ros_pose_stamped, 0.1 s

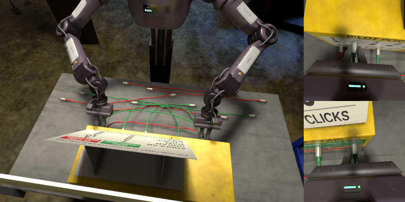R 596 -207 142, 56 0 -83, 1 -100 1, 16. L 590 275 141, 56 0 -83, 1 -100 0, 16. Base. Camera 936 102 956, -54 -9 -84, -15 99 -1
right_pose: {position: {x: 0.5956, y: -0.2067, z: 0.1416}, orientation: {x: 0.957, y: 0.007, z: 0.290, w: 0.000}}
right_gripper: {position: 0.0162}
left_pose: {position: {x: 0.5904, y: 0.2749, z: 0.1413}, orientation: {x: -0.957, y: -0.003, z: -0.292, w: 0.001}}
left_gripper: {position: 0.0163}
base: {forward: 0.0000, left: 0.0000, turn_left: 0.000}

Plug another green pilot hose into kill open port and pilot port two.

right_pose: {position: {x: 0.5955, y: -0.2065, z: 0.1414}, orientation: {x: 0.957, y: 0.008, z: 0.291, w: 0.000}}
right_gripper: {position: 0.0272}
left_pose: {position: {x: 0.5904, y: 0.2751, z: 0.1411}, orientation: {x: -0.956, y: -0.004, z: -0.292, w: 0.001}}
left_gripper: {position: 0.0273}
base: {forward: 0.0002, left: 0.0000, turn_left: 0.000}
